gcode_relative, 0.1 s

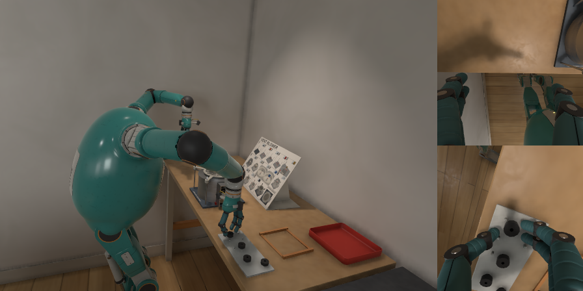R 333 -394 39, 1 0 -100, 91 41 1, 33, tips 0 -25 146, 12 24 147, -12 25 147. L 339 256 217, 0 0 -100, -5 -100 0, 126, tips 0 75 146, 12 -74 147, -12 -74 147. Base. Camera -111 -1209 615, 40 88 -25, 92 -39 8

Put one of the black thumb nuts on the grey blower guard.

T1 G91 G1 X-0.1 Y-0.2 Z-3.3 A0.0 B0.0 C0.0 S33.1
T2 G91 G1 X0.0 Y0.0 Z0.0 A0.0 B0.0 C0.0 S125.8
